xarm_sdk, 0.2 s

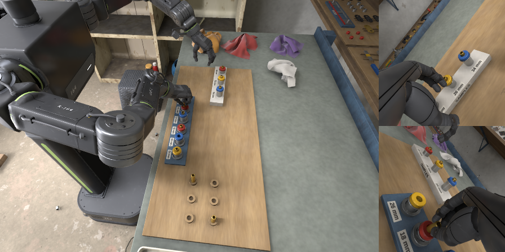R 448 81 931, 15 7 -99, 81 56 16, 3, tips 13 30 104, 20 48 106, 5 44 105, -8 36 47, -18 35 43. L 504 277 994, 0 0 -100, -95 30 0, 46, tips 12 -10 104, 20 -69 105, 5 -69 105, -8 -34 55, -18 -33 50. Base. Camera 554 -509 1539, -9 61 -79, 99 12 -2
right.set_servo_cartesian([448.3, 80.7, 931.5, 170.6, 1.4, 124.1])
right.set_gripper_position(28)
right.move_thumb(12.9, 30.4, 104.1)
right.move_index(20.2, 47.5, 105.5)
right.move_middle(5.0, 43.8, 105.3)
right.move_ring(-8.1, 36.3, 46.7)
right.move_little(-18.3, 34.5, 43.2)
left.set_servo_cartesian([504.0, 276.9, 994.2, -179.9, 0.0, -107.3])
left.set_gripper_position(488)
left.move_thumb(12.4, -10.0, 104.4)
left.move_index(20.1, -69.1, 105.5)
left.move_middle(5.3, -68.6, 105.2)
left.move_ring(-8.3, -33.9, 55.4)
left.move_little(-18.3, -33.3, 49.7)
base.move(0.0, 0.0, 0.0)

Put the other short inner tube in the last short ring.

right.set_servo_cartesian([448.5, 81.0, 925.8, 170.5, 1.4, 124.1])
right.set_gripper_position(0)
right.move_thumb(13.2, 41.0, 100.7)
right.move_index(18.2, 38.5, 102.1)
right.move_middle(5.0, 40.4, 103.5)
right.move_ring(-8.2, 36.4, 46.5)
right.move_little(-18.0, 34.6, 43.2)
left.set_gripper_position(487)
left.move_thumb(12.5, -10.1, 104.4)
left.move_index(20.1, -69.5, 105.2)
left.move_middle(5.2, -68.6, 105.2)
left.move_ring(-8.4, -33.7, 55.0)
left.move_little(-17.8, -33.3, 49.5)
base.move(0.1, 0.1, 0.0)
